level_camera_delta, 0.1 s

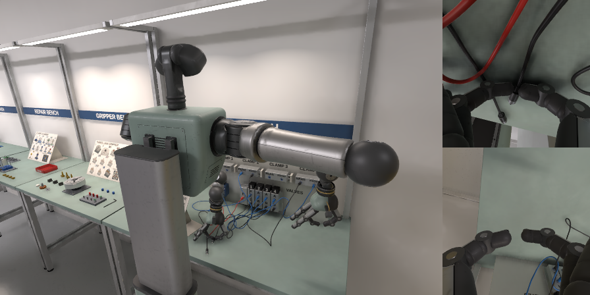R 348 572 767, 1 100 8, -99 0 15, 11, tips 0 -15 128, 23 103 129, 0 14 130, -23 103 129. L -73 793 988, -10 97 -24, 99 6 -15, 5, tips 0 12 127, 23 -100 132, 0 -11 129, -23 -93 137. Base. Camera 793, -2 31 95, 100 5 0

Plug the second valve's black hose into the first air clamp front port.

R500500500500500500501t500500500i500500500m500500500r500499500 L498503500500500500495t500490495i500508506m500517489r500504502 B500500500
